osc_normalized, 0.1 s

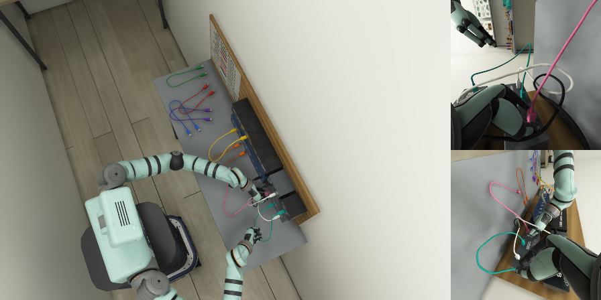R 531 -231 1026, 65 -28 -71, 39 92 0, 0, tips 13 32 104, 13 47 106, 6 36 62. L 651 -64 969, 72 -6 -70, 2 100 -7, 16, tips 12 -20 104, 12 -60 105, 5 -37 62. Base. Camera 292 -306 2576, 17 31 -94, 90 -43 2

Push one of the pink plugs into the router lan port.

[0.000, 0.000, 0.000, 0.000, 0.000, 0.000, 1.00, 0.000, 0.000, 0.000, 0.000, 0.000, 0.000, 0.000, 0.000, 0.000, 0.001, 0.003, -0.004, 0.000, 0.000, 0.000, 0.59, 0.000, 0.000, 0.000, 0.000, 0.000, 0.000, 0.000, 0.000, 0.000, 0.000, 0.000, 0.000]
